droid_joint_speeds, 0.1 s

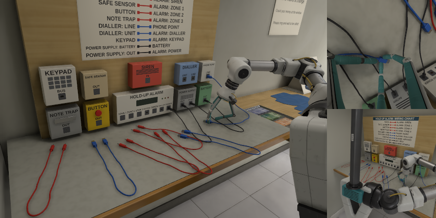R joints 127 60 -104 117 -87 72 -152, 562 -163 12, 30 17 -94, 82 45 34, 17, tips 0 -19 167, 11 4 201, -12 5 201. Torso joints 176. Base. Camera -26 717 495, 67 -63 -39, -67 -74 5

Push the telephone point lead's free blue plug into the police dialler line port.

[0.00, 0.00, 0.00, -0.01, 0.00, 0.00, -0.01, 0.99, 0.000, 0.000, 0.000, -0.017, 0.023, -0.001, 0.007, 0.014, 0.002, -0.001, 0.000, 0.000, 0.00]
